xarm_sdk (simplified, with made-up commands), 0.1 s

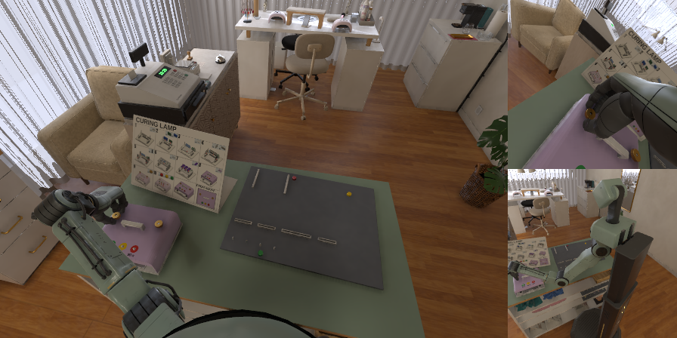R 647 374 110, 3 -1 -100, 98 -21 3, 24, tips 19 35 148, 31 78 149, 8 78 149, -14 51 68. Base. Camera 109 -13 816, 69 -11 -72, -16 -99 0
arm.set_servo_cartesian([646.9, 373.7, 110.1, 178.4, 0.4, 77.7])
arm.set_gripper_position(179)
arm.move_thumb(18.9, 34.8, 148.2)
arm.move_index(31.2, 78.1, 149.4)
arm.move_middle(7.6, 78.2, 149.4)
arm.move_ring(-13.6, 51.4, 67.6)
base.move(0.0, 0.0, 0.0)

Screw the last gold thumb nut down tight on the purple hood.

arm.set_servo_cartesian([647.9, 373.0, 109.8, 178.3, 0.2, 96.0])
arm.set_gripper_position(183)
arm.move_thumb(19.0, 34.6, 148.2)
arm.move_index(31.2, 77.4, 149.7)
arm.move_middle(7.7, 78.4, 149.4)
arm.move_ring(-13.6, 49.9, 71.1)
base.move(0.1, 0.0, 0.0)
